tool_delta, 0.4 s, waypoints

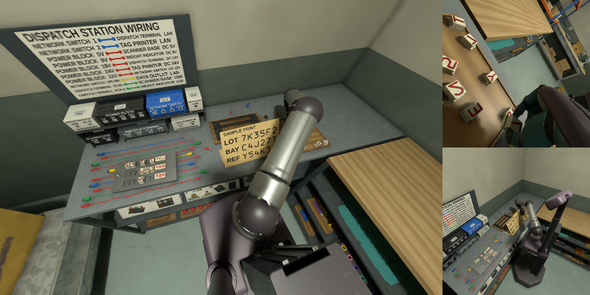R 400 691 557, -21 97 -12, 51 1 -86, 7, tips 15 31 124, 17 62 125, 6 44 67, -10 40 59, -21 40 54. Base. Camera 773, 0 83 56, 100 0 0

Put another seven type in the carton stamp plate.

R461496388499499500493t502515495i502485495m500500497r500501498l500501498 B500500500
